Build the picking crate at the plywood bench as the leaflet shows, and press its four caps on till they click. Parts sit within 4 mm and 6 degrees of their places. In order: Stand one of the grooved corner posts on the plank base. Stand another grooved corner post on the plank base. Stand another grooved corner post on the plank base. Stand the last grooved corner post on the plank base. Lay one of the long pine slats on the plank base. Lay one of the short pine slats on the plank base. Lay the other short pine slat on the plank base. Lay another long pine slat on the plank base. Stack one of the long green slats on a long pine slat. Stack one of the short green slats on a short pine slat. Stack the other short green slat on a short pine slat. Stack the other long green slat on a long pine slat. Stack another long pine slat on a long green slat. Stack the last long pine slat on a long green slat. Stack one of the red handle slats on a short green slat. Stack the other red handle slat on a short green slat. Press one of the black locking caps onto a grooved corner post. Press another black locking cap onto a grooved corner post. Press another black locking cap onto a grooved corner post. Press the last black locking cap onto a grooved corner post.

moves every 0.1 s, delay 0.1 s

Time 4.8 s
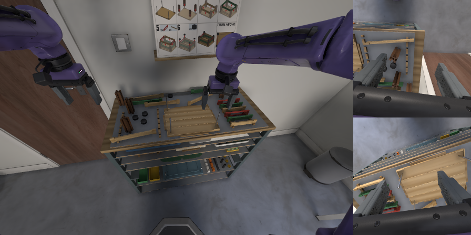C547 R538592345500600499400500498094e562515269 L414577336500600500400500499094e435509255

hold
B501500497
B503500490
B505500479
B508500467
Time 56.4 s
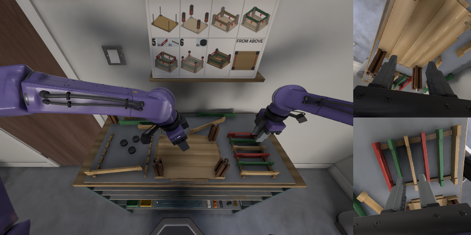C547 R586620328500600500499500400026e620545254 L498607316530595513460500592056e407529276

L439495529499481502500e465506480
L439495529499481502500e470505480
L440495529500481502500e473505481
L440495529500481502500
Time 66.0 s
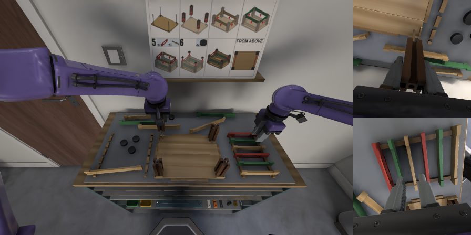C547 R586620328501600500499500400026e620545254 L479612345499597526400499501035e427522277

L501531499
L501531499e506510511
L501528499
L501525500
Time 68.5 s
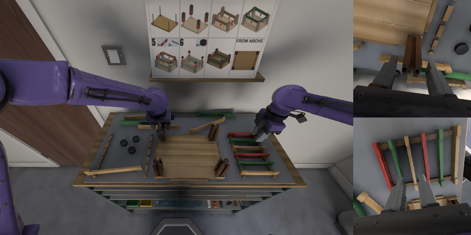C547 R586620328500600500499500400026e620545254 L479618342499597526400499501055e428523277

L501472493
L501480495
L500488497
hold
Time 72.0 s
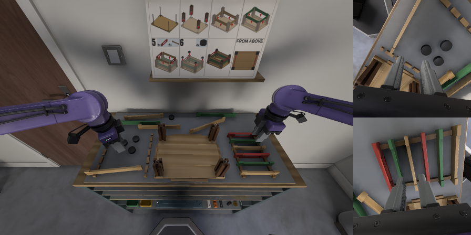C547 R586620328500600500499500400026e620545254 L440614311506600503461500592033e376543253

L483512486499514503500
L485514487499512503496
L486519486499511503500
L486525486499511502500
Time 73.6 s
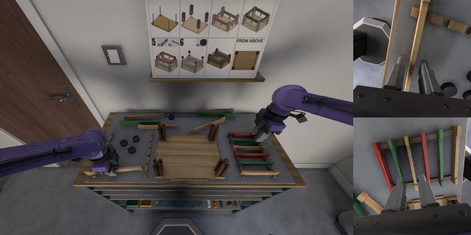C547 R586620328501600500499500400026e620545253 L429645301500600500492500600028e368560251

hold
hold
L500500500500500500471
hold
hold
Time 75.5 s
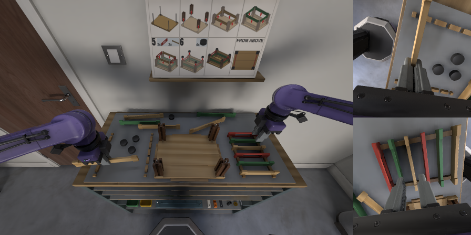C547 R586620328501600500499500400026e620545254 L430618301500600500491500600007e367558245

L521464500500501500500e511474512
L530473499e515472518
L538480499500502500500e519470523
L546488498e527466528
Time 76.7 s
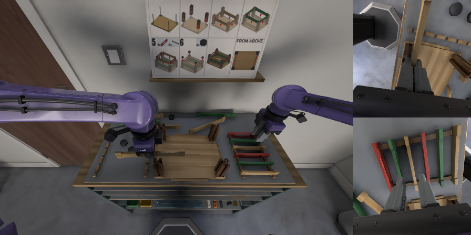C547 R586620328501600500499500400026e620545254 L480606300498600499498501600007e405527273

L563501497e555494521
L557500496500502498500e549498517
L550500497e543501514
L541501499501502499500
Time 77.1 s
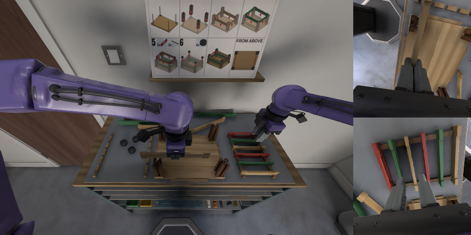C547 R586620328501600500499500400026e619545253 L500607298499600499500501600007e423525279

L533503500
L524507500
L516511500
L508513500
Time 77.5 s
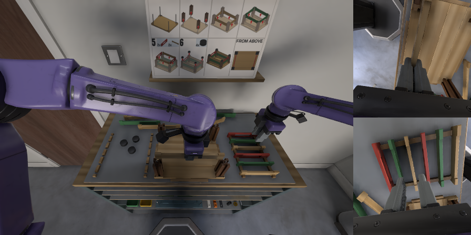C547 R586620328501600500499500400026e619545254 L509609298499600500501500600007e432526281

L503514500
L500512500
L500510500
hold
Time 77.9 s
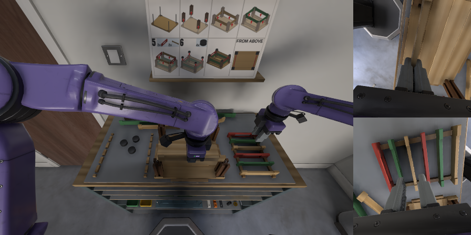C547 R586620328501600500499500400026e620545253 L510613298499600500501500600007e434527282

hold
hold
L499500500
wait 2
L500501500
L500502500
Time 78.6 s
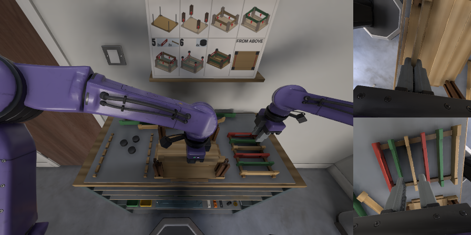C547 R586620328500600500499500400026e620545254 L510614298499600500501500600007e434527283

L500503500
L500504500
L500505500500500499500
L499506500
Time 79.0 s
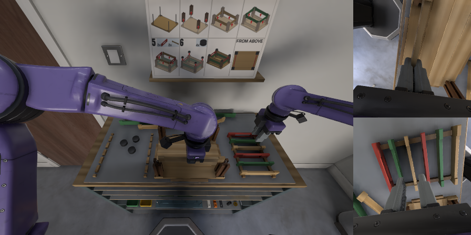C547 R586620328500600500499500400026e620545254 L510615298499600500501500600007e435528283

L499506500
L499506500
hold
hold
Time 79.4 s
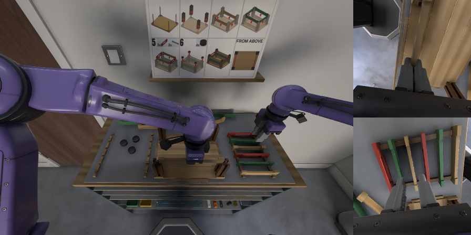C547 R586620328500600500499500400026e619545254 L510617299500600500501500600007e434528284

L499501500
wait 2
L499503500
L499506500
L499511500e501506506
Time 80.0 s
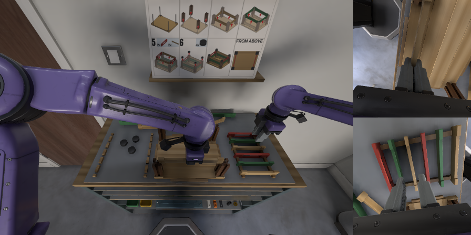C547 R586620328500600500499500400026e619545254 L510618299500600500501500600007e435529284

L499515500
L499520500
L499524500
L499528500
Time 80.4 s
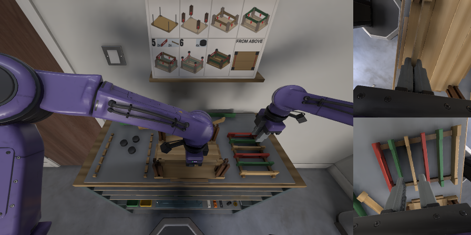C547 R586620328500600500499500400026e619545254 L510624299500600500501500600007e436531286

L499530500
L499530500
L499529500e508514509
L500526500
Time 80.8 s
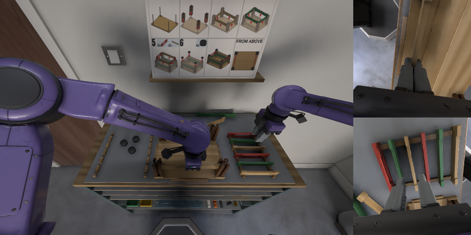C547 R586620328500600500499500400026e619545254 L510633299500600500501500600007e439535289

L500523500
L500518500
L500514500
L500510500
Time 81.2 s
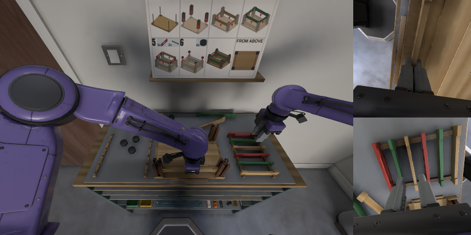C547 R586620328501600500499500400026e620545253 L510641299500600500501500600007e442538291

L500507500
L500504500
hold
hold
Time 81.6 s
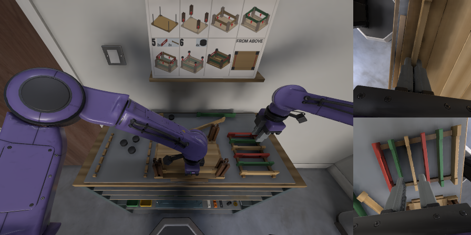C547 R586620328501600500499500400026e620545254 L510642299500600500501500600007e442539291

L500502500500500500515
hold
hold
hold
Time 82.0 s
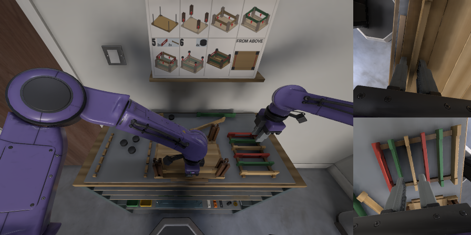C547 R586620328500600500499500400026e620545253 L510643299500600500501500600022e443539291

L500498500
L500495499
L500489499
L499482499
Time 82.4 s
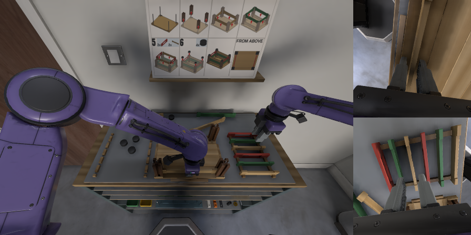C547 R586620328500600500499500400026e620545254 L510641299500600500501500600022e442538291

L499474499
L500467499
L501459499e487486491
L502452499
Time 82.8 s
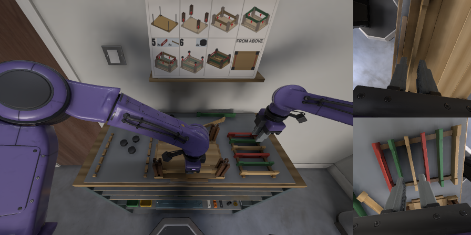C547 R586620328500600500499500400026e620545254 L510631298500600500501500600022e439533288

L501450500
L498452502
L493458504
L488465507
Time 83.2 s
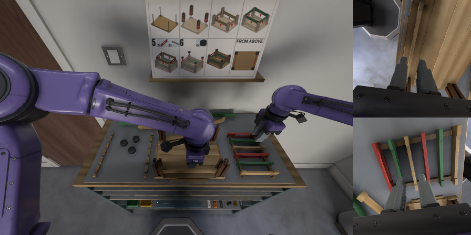C547 R586620328500600500499500400026e619545254 L510615299500600500501500600022e434528283

L481474512e478497495
L475482517
L468489521
L461495525
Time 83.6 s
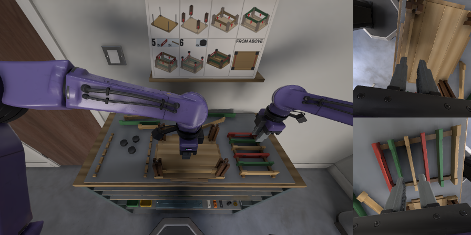C547 R586620328500600500499500400026e620545254 L503608304500600500501500600022e425527282

L455498529
L450498531e460511497
L447498533
L445498534
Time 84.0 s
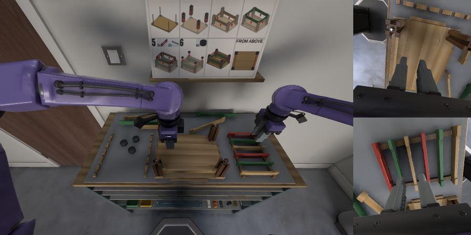C547 R586620328500600500499500400026e620545254 L487607314500600500501500600022e412530281

L446500535
L447501537
L449504539500500500503e473519498
L452507542e478521502
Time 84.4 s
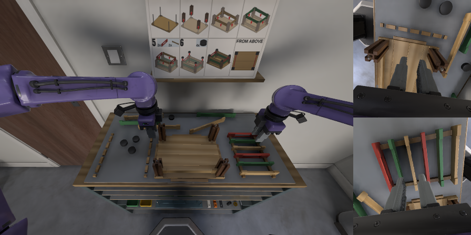C547 R586620328500600500499500400026e620545254 L469607326500600500501500600023e402535279

L455511543500500500497e484521505
L458513544e491519508
L462515545e496519511
L465517547e501520514
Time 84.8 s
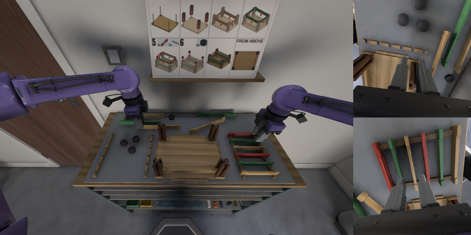C547 R586620328500600500499500400026e620545253 L455611341501600499501501600020e397542281

L470520548e507521518
L475523549e512522521
L480523547e516522522
L485522543e518522521
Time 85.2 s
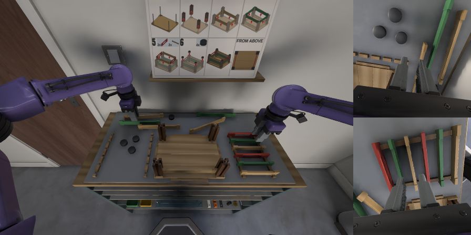C547 R586620328501600500499500400026e620545253 L445618356501600499501501600020e400549287

L489520537e518520519
L492517530e516517516
L495513523e513513512
L496509516e510510508
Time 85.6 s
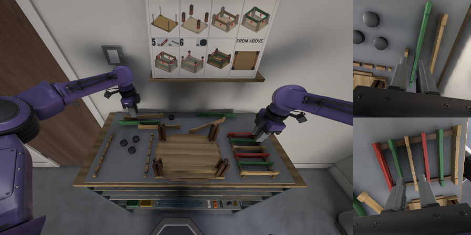C547 R586620328501600500499500400026e620545253 L441624367500600499501501600020e406556293

L498505510e506506505
hold
hold
hold
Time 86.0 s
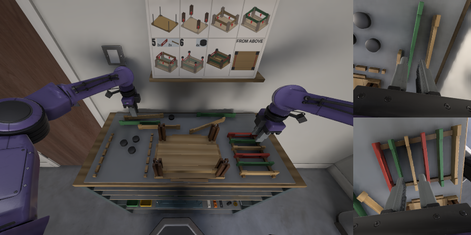C547 R586620328501600500499500400026e620545254 L441626370500600500501500600020e407557294

hold
hold
hold
L501499500
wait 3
R500502500
R500505500
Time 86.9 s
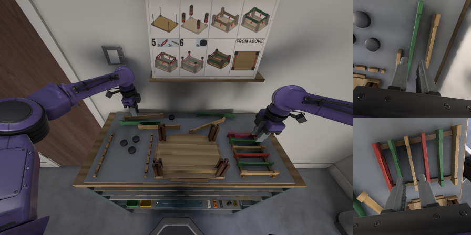C547 R586620328500600500499500400026e620545254 L441625370500600500501500600020e407557294

R500511500
R500516499e502508503
R500522499e503510505
R500526499e503511506
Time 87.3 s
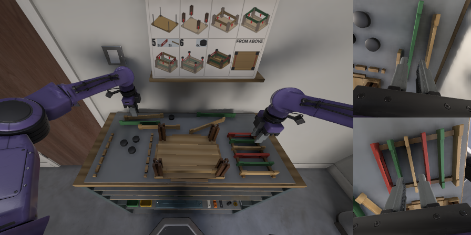C547 R586624328501600500499500400026e620547255 L441625370500600500501500600020e407557294

R500529500
R500532500
R501533500
R501532500
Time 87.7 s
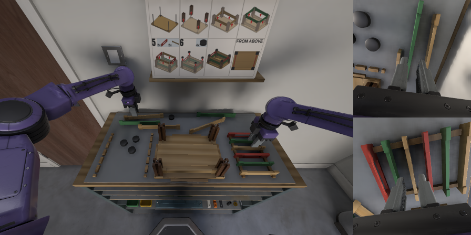C547 R586634327501600500499500400026e620550258 L441625370500600500501500600020e407557294

R501528500
R500524500500499500500
R500517500
R500511500
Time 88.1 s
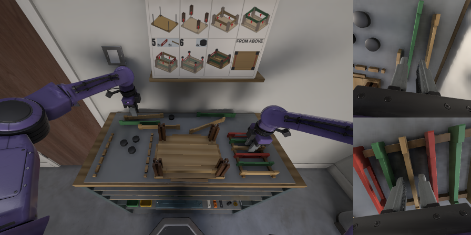C547 R586643328501600499500499400026e620552261 L441625370500600500501500600020e407557294

hold
hold
hold
R500500500500500500474
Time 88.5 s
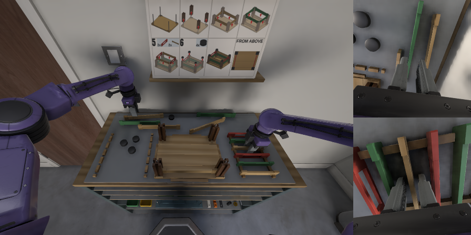C547 R586645328501600499500499400026e620552261 L441625370500600500501500600020e407557294

hold
hold
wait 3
R500497500
R499493500e502501496
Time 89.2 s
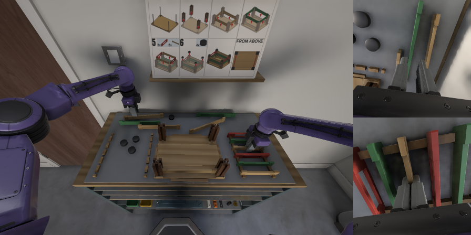C547 R586645328501600499500499400007e620552261 L441625370500600500501500600020e407557294

R499486500
R500480499
R500472499
R500467499
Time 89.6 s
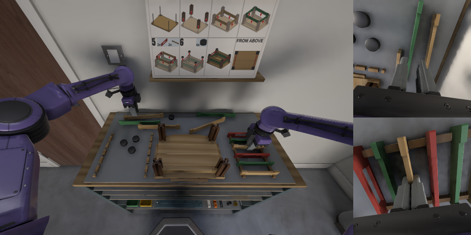C547 R586640328501600500500500400007e620551259 L441625370500600500501500600020e407557294

R498462499500502500500
R496462499500504500500e499488490
R494465499500507500500
R492470498500509500500
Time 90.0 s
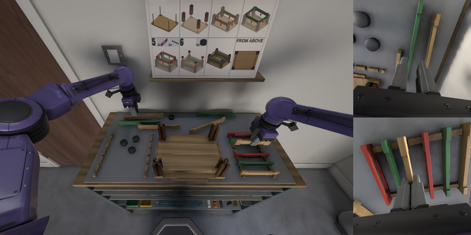C547 R585628327500600500497500400007e620547255 L441625370500600500501500600020e407557294

R489473498499512500500
R486474497499514500500
R483474497500516500500
R480475496500517500500
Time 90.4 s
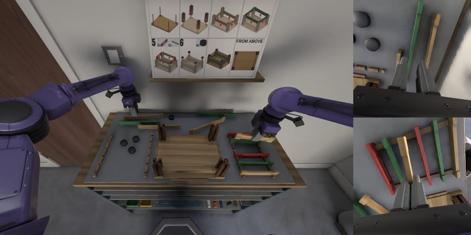C547 R581618326501600500481500402007e617541254 L441625370500600500501500600020e407557294

R474477496500519500500
R468479497500520500500e479476505
R460482497500521500500e475475508
R454486497500522500500e471475511
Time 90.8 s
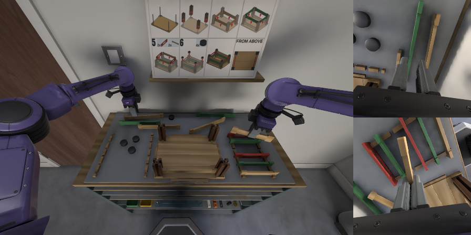C547 R573611325501600500462500407007e610532255 L441625370500600500501500600020e407557294

R449489496500522501500
R445492496500522501500
R442493496500522501500
R440495496500522501500
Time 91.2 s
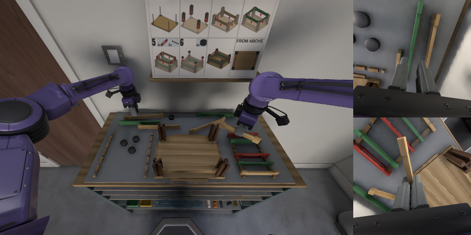C547 R556608324501600500440500420007e598523260 L441625370500600500501500600020e407557294

R439496497500522501500e454480515
R438497497500522501500e453484514
R437499497500522501500e450487514
R435500497500522501500e447489513
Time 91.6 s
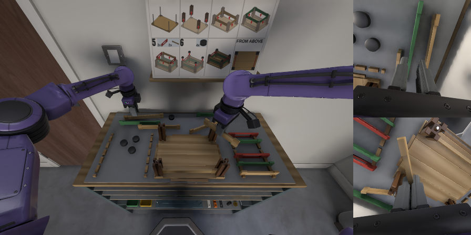C547 R533606323501600499419500441007e581517264 L441625370500600500501500600020e407557294

R434501496500522501500e445492511
R433501496500522501500e444495509
R433501496500522501500e444499507
R434501496500522501500e446502506
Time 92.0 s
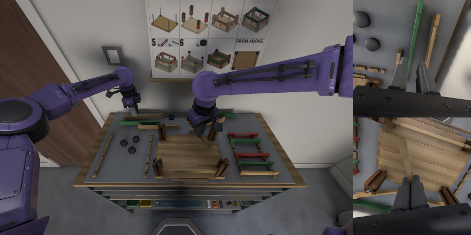C547 R514607322501600499408500461007e562514268 L441625370500600500501500600020e407557294

R438501497501520501500e449505504
R443500497501519501500e454507503
R449499498501517501500
R455500498500515501500e469509505
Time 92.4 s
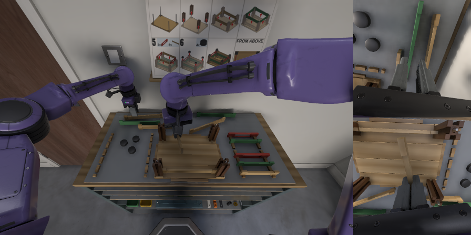C547 R493607321501600499401501483007e546516269 L441625370500600500501500600020e407557294

R464501498500512500500e479510508
R472504498500509500500e485510509
R481508499500506501500e490509508
R487512499500504501500e493508508
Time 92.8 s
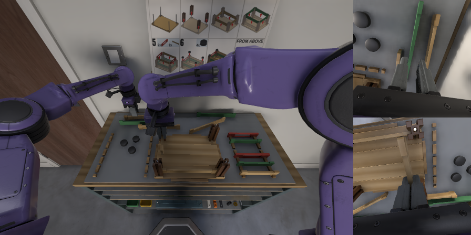C547 R481608320501600499400501497007e539520271 L441625370500600500501500600020e407557294

R493513500e498507509
R497512500e500506509
R499510501e502504507
R501509500e501503505
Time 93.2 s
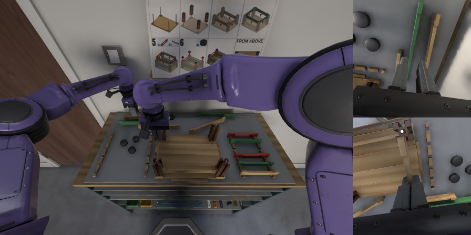C547 R479612320500600499400500500007e539522274 L441625370500600500501500600020e407557294

hold
hold
hold
hold
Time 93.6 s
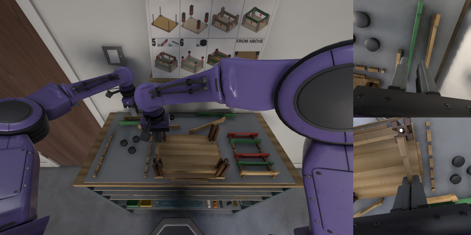C547 R479614320500600499400500500007e539522275 L441625370500600500501500600020e407557294

R500500500
hold
R500501500
R500502500501501500500
R501503500
R501504500
R501505500500500500500
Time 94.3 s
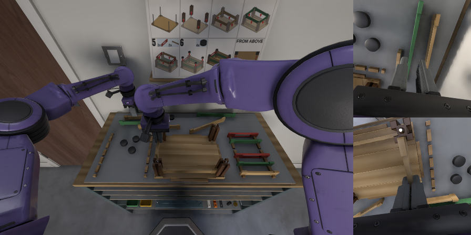C547 R479615320500600500400500501007e538522275 L441625370500600500501500600020e407557294

R500505499
R500506500
R500507500
hold
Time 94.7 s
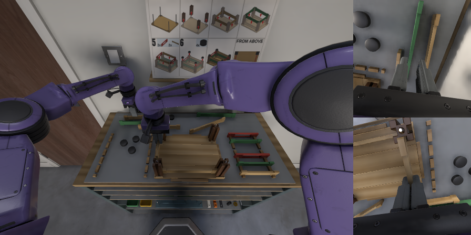C547 R479617320500600499400500500007e538523275 L441625370500600500501500600020e407557294

hold
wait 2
R500502500
R500505500
R500510500
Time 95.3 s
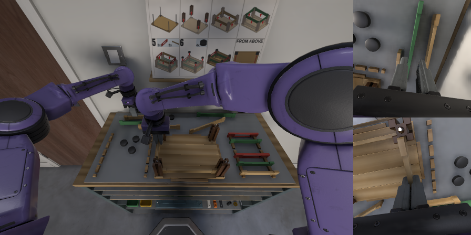C547 R479618320500600499400500500007e538523276 L441625370500600500501500600020e407557294

R500514500
R500520499
R500524499
R500528499e497512512
